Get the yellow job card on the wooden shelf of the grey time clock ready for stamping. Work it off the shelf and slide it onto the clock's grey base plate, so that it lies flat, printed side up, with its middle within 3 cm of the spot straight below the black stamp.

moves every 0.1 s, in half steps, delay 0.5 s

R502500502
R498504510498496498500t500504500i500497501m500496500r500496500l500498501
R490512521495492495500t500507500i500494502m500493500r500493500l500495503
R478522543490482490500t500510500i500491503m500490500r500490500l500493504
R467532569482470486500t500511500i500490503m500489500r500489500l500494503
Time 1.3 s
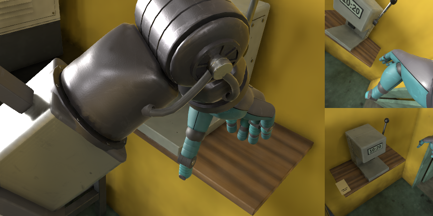C536 R523573333500600500568500574093t515490622i521603619m504605623r487605619l472601598e489540306

R459542590477464481500t500511500i500489502m500489500r500489500l501493503
R457546598477460481500t500511500i500489501m500489500r500489500l501492503
R458544596477458481500t500510500i500489501m500488500r500489500l501491503
R462542593477458481500t500508500m500495500r500496500l500491503
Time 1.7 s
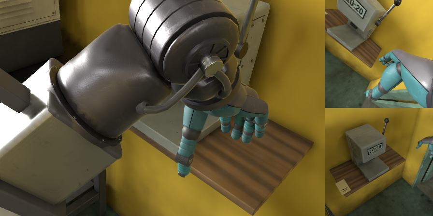C536 R521575337504600496563500578087t515497622i521598621m504599623r488599620l472597601e487542310

R463544591477458479500t500506500i500495500m500495500r500496500l500498501
R459544588477458479500t500498500m500499500r500497500l500498501
R452546585477458481500t501508498i500492499m500495499l500498501
R446550581477458481500t500497500i500501500m500498500
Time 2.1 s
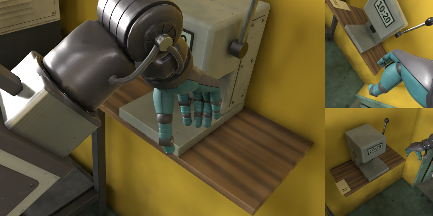C536 R512584355521596482539508592060t515510622i521584623m504585623r488585620l472588605e478549328

R443548579479458482500t500501500i500501500m500499500
R441546576479456482500t500502500i499500500m500499500
R443544575477456481500t500501500i500501500m500501500
R446546571477456479500
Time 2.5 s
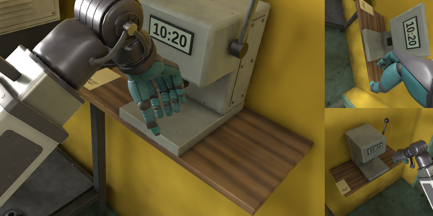C536 R504593374541588475512522597051t515514622i521578623m504581623r488581620l472583606e469556345

R445546565479456480500m500501500
R440544558477456481500
R437542555475456481500
R437542555475456481500
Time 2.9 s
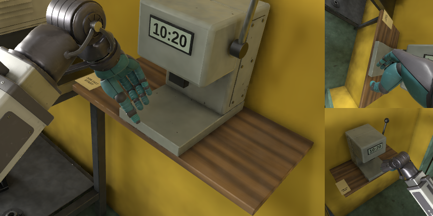C536 R492603390561576477487538591046t515517622i521578623m504579623r488580620l472582606e457564359

R439540556475456483500
R437536553473456483500
R436536551471456482500
R438536549469458482500
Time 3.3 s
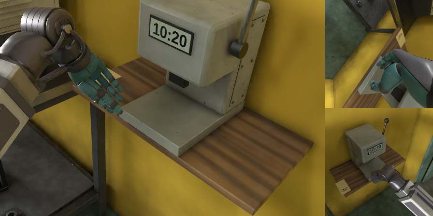C536 R479612403577562486468557575049t515516622i521579623m504580623r488580620l472582606e444573370

R441540552466460484500
R445542557464462483500
R447542563460464484500
R452540570458468486500
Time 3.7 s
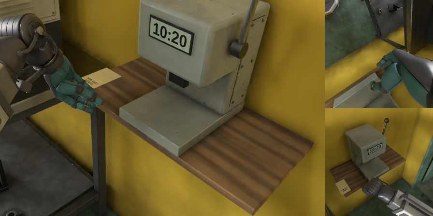C536 R466619415587549502457576549049t515516622i521579623m504580623r488580620l472582606e430580381

R455536575456476486500
R458534573456482486500
R466526563463488489500
R477516545475494493500
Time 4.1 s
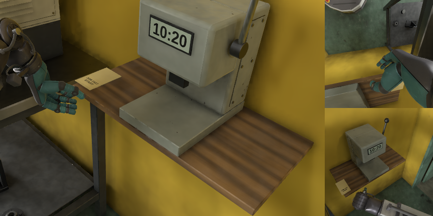C536 R453627428591539515459590514049t515516622i521579623m504580623r488580620l472582606e418588396

R492506523486498497500
R499502508
hold
hold
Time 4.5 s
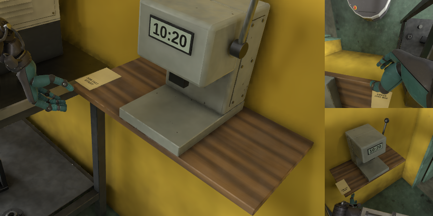C536 R444634443592534517469593480049t515516622i521579623m504580623r488580620l472582606e407595419

hold
hold
hold
R506500501
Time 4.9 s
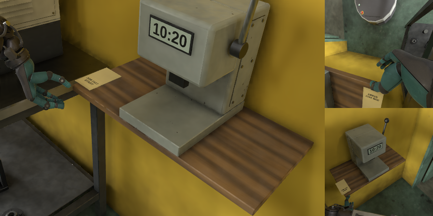C536 R443635446593534516471592474049t515516622i521579623m504580623r488580620l472582606e405596424

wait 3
R517498515
R535498533
R553500555
R564502569500498500500
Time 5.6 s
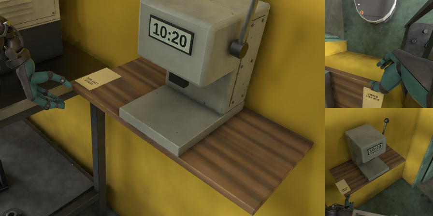C536 R443635446593534516471592474049t515516622i521579623m504580623r488580620l472582606e405596424

R560506568
R549514554
R529520530
R513522508
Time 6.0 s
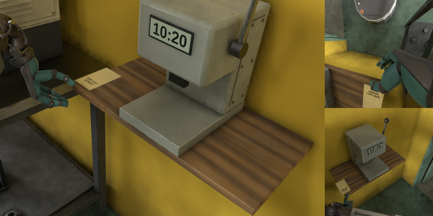C536 R447635450593534516470592474049t515516622i521579623m504580623r488580620l472582606e410596430

R500516492
R495508483504500499500
R491506470507502497500t500504499
R488506457509504496500t500505499
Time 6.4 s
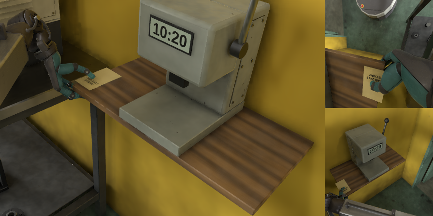C536 R458637462593534516471592474049t515516622i521579623m504580623r488580620l472582606e418597440

R485506450509504496500t500506499
R485506450509504498500t501507498
R487506461509502498500t500508498
R489504471506502499500t500509498
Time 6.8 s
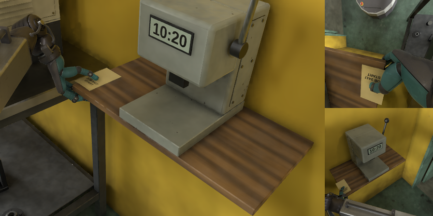C536 R458639462593533517472593475053t515511623i521579623m504580623r488580620l472582606e418600439

R495504485t500509498
R499504494t501510498
Rt502511498
R500504498500500500500t502512497
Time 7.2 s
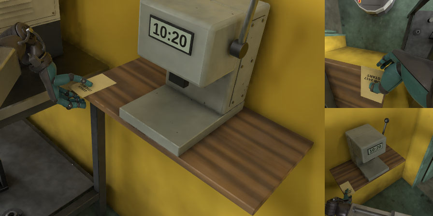C536 R455640452594528517474595483053t515511623i521579623m504580623r488580620l472582606e413602426

Rt503513497
hold
R500500498t503514497
R500482498
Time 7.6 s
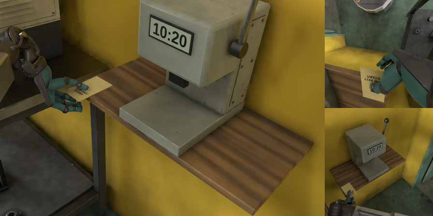C536 R454640449595527517475596485053t513511623i521579623m504580623r488580620l472582606e413602424

R499466496t502507498i500498500m500499500r500498500l500498500
R496470489498500491500t500499500i500495500m500495500r500495500l500495501
R493484482495500481500t499493502i500493500m500494500r500493500l500494501
R489492473491498472500i500491500m500491500r500491500l500492501
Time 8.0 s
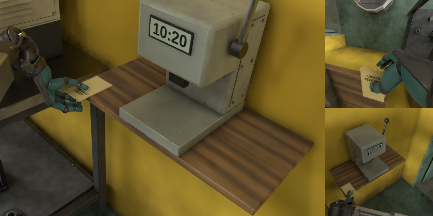C536 R454640449595527517476596485052t514512622i521579623m504580623r488580620l472582606e412602424

R486492469490498468500t499497501i500490500m500490500r500490500l500491501
R490494478494500477500i500492500m500489500r500494500
R497496493498500491500t500508499i500499500m500500499r500496500
Rt500503500i500499500m500499500r500498500l501503500
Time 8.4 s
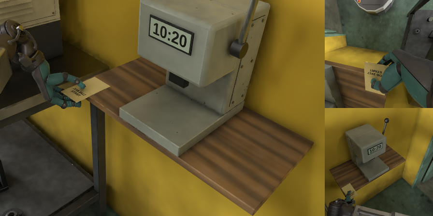C536 R453635448596523517479596484043t516519621i521576623m504577623r488577620l472578607e409600422

Rt500505500i500496500m500498500r500495500l500501500
Rt500505500m500496500r500494500l500501500
Rt500507500i500495499m500496500r500494500
Rt500507500i500495499m500496500r500494500
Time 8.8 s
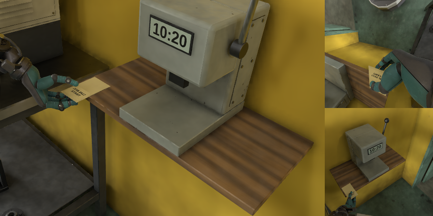C536 R450633443598507517496598479037t515515622i521567623m504567623r488567620l472570608e403604419

Rt500506500m500496500r500494500
Rt500505500i500499500m500496500r500494500l500505500
Rt500505500m500496500r500494499
Rt500505500i500499500m500496500
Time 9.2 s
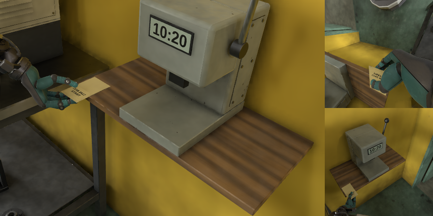C536 R450633443598507517497598478026t515522622i521563623m504564623r488562620l472570608e403604419

Rt500505500i500497499m500496500
Rt500505500i500496499m500496500r500499500
Rt500505500i500497499m500496500
Rt500505500i500502501m500496500
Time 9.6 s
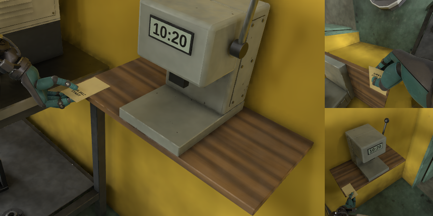C536 R450633443598507517497598478015t515529622i521559622m504559623r488555620l472572608e403604419

Rt500505500
Rt500505500
Rt500505500i500499500
R502490498t499505500i500496499
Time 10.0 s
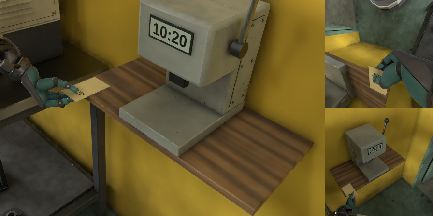C536 R450633443598507517497598478006t515535622i521556621m504555623r488552619l472575608e403604419

R507476497t499500500i500495499
R519458483t500503499i500499500r500499500
R537448466500502500500t501510495i500497499m500496498r500498500
R554454449t502517492i499495499m500495498
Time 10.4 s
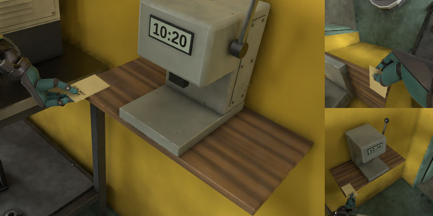C536 R450633443598507517497598478000t516540622i521559622m504552623r488551619l472575608e403604419

R564466439500502498500t502519491i499492498m501494497l501500500
R572480432500502498500t502517492i499491497m501493497
R576488431500504500500
R576496431500504500500
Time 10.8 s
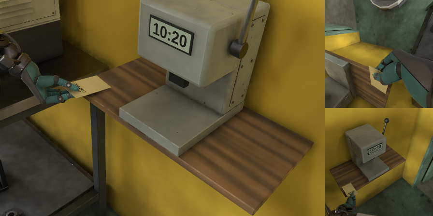C536 R452628442598507517497598478000t515540623i521556621m504552623r488551619l472575608e404600418

R576498431500504500500m500493496
R576500431
R576502433500502500500
R575506435500504500500
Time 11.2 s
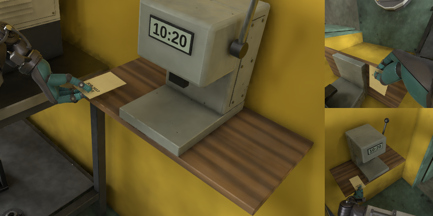C536 R466620428599507516497598479000t516543621i521556621m504552623r488550619l472575608e418594403

R573510436
R558512450
R541510465
R524504482
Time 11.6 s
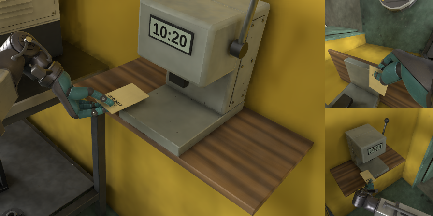C536 R482620413599507514496598479000t516543621i521556621m504552623r488550619l472575608e430594390

Rt501515493
hold
hold
R508512501486492501500
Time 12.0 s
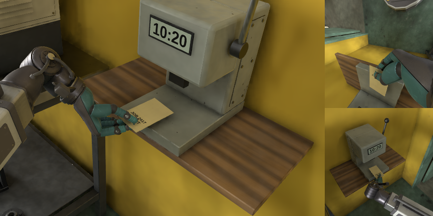C536 R494621402599507512496598479000t516543621i521556621m504552623r488550619l472575608e439596382

R514522503475484503500
R512520502481488503500
R506514499t501512495i500494498m501495497
Rt500504498i500498499m500498499
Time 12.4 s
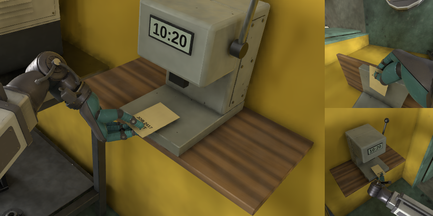C536 R497622400599507512496598479000t516543621i521556621m504552623r488550619l472575608e441596380

Rt499500500i500499500m500501500
R504502501t500499500i499500500r500501500l500501500
Ri500500501m500502500r500502500l500502500
Rt500499499m500502500
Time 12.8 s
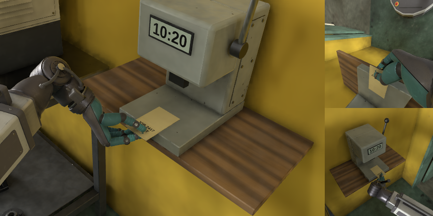C536 R498625400598510518497594467000t516543622i521557621m504551622r488550619l472575608e442599381

Rt499498499i500502500m500504500r500503500l500504499
Rt499492499i500511501m500509500r500507500l501504499
Rt499488500i500511501m500511501r500514500l501504499
Rt499491501r499512500l500504499
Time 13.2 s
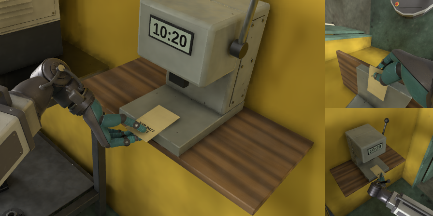C536 R498626400598510518497594467000t516541622i520558622m504552622r488550619l472576608e442599381

Rt500496501i500502500r500508500
Ri500499500l500501500
R500500498500500502500t500499500i501500500m500502500r500503500l500501500
R488500490504506509500t500495500i500504500m500505500r500506500l500504499
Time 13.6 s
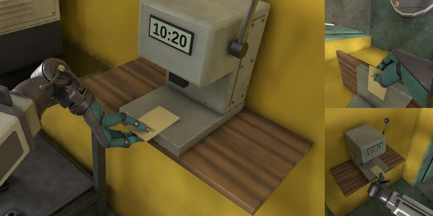C536 R498626400598510518496594467014t515534621i520566623m504561623r488557619l473580607e442599381

R475502479509514518500t500491500i500508500m500508500r500509500l500507498
R466510475513522527500t500489500i500510500m500511500r500510500l500508497
R466518477516524532500t500488500i500511500m500511500r500511500l500508497
R468524484517526530500t500488500i500511500m500512500r500511500l500508497
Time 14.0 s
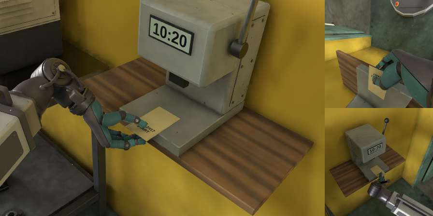C536 R498626400598510518496594467022t515530622i521568623m504565623r488566619l472582606e442599381

R476528489515526527500t500488500i500511500m501511500r500511500l500508497
R486528497512520521500t500488500i500511499m501511500r500511500l500507496
R496524501510512514500i500507499r500508500l500506497
Ri500503500
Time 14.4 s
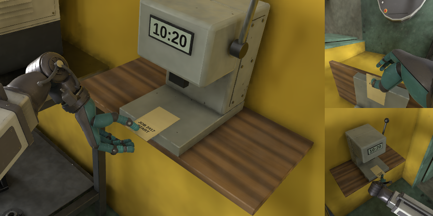C536 R492628396597523509480595475040t515521622i521577623m504575623r487575619l472590604e441596379

R502504500m500502499l500501499
Ri500499500l500499500
Rl500498501
R504500501
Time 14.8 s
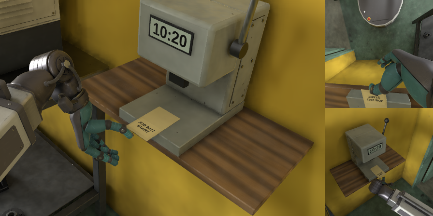C536 R487634394592539497460591491070t515505622i521592622m504589623r487590619l472600599e444594379

R507502505500498500500
R512502514500496500500l500498501
R522502522500492500500l500497502
R532502526500488498500l500497502
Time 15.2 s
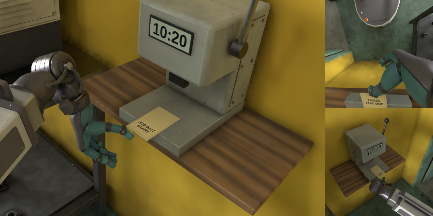C536 R487635394591540497460591491073t515503622i521591622m504591623r487592619l472600599e444594379

R535500529500486498500l500497501
R535496533500484498500l500498501
R535496531500484498500
R537498529500486498500l500499501
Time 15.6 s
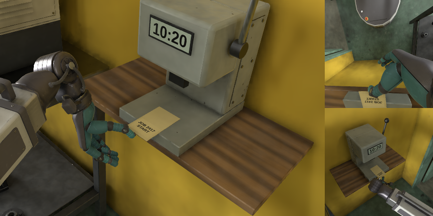C536 R489635397592540499460591490073t515503622i521591622m504591623r487592619l472598600e446595381

R537500529500486498500l500498501
R535502529500486498500t499502500l500498501
R527502521500490498500t499503500l500498501
R518502514500494500500
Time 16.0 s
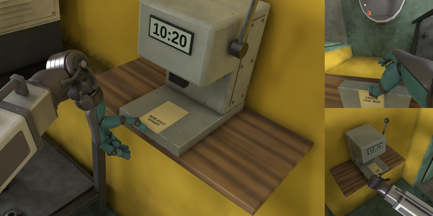C536 R495635403592539508462592486073t515503622i521591622m504591623r487592619l472595602e450595384

R509500506500496500500
Rt498504499
Rl499498501
hold
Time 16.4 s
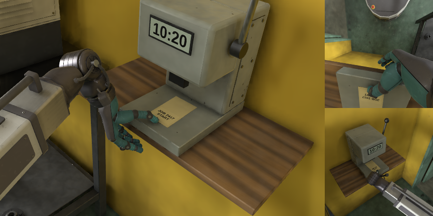C536 R502634409591537517466592483074t516502622i521591622m504591623r487592619l472593603e456595387

R502500500t497502500i500501500m500501500r500501500
R497494495500504502500t497498500i500504499m500505500r500505500l499501499
R488486488500508502500t497494500i500507498m500508500r500506500l500503499
R468484474502514502500t499489500i500509497m500510500r500511500l500508496
R452488461501520504500t501489500i500509497m500510500r500508501
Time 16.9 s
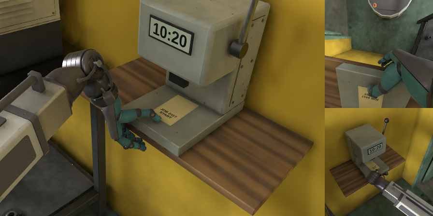C536 R503634410591537519466592482073t516503622i521591622m504591623r487592619l472593603e456595387

R443494449499526504500t502492500l500505497
R441498444499526504500r500503499
R451498448499522504500i500501500r500502499
R467498459500514502500
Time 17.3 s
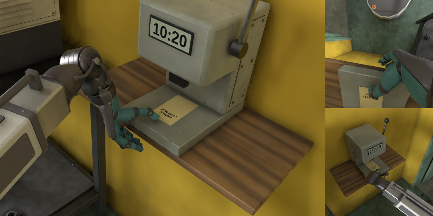C536 R499632407591538515465592484085t513498622i521598620m504599623r487598620l472596601e453593386

R484500477500508502500
hold
hold
hold
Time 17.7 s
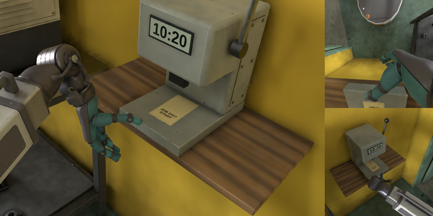C536 R487631396592540500460591490093t515490622i521604619m504605623r487605620l472601599e444591380

hold
hold
hold
hold
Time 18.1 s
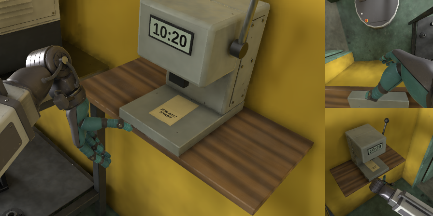C536 R485631393591541496459591492093t515490622i521604619m504605623r487606619l472601599e443591378

hold
hold
hold
hold
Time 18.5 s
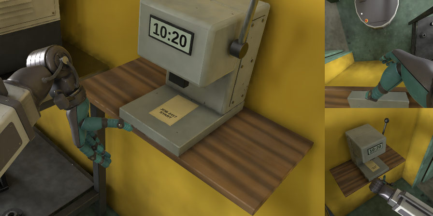C536 R485631393591541496459591491093t515490622i521604619m504605623r487606619l472601599e443591378

hold
hold
hold
hold
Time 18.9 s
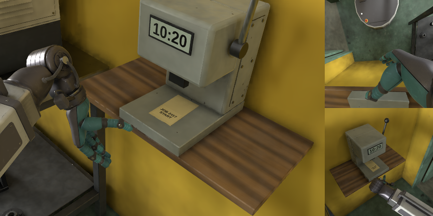C536 R485631393591541496459591491093t515490622i521604619m504605623r487606619l472601599e443591378

done
